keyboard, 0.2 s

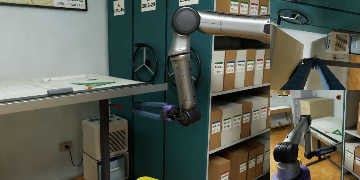R 7 381 1555, -60 10 79, 6 99 -8, 0. Camera 1210, 0 17 98, 100 0 0

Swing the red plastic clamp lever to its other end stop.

> a8 w9 i1
